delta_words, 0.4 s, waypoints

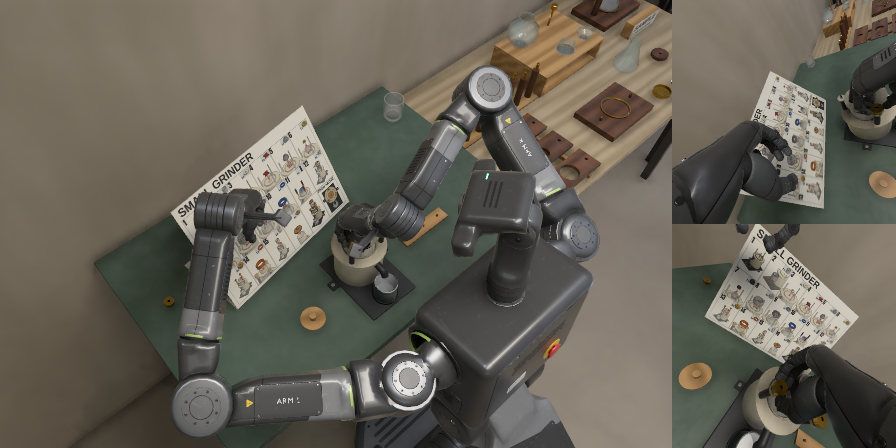R 29 1096 710, 0 100 0, -70 0 72, 16, tips 10 32 124, 24 64 126, 6 62 125, -10 43 56, -22 42 51. L -176 986 678, 0 100 0, -9 0 -100, 26, tips 16 -27 124, 24 -67 126, 6 -68 125, -10 -40 66, -22 -39 60. Base. Camera 2078, -1 82 57, 100 1 0

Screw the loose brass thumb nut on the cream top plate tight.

R ccw 22 open 8t502495500i500505500m500506500r500499502l500499501 L right 0 tipaway 0 close 1t500500500i500500500m500499501r500499499l500500500 B500500500
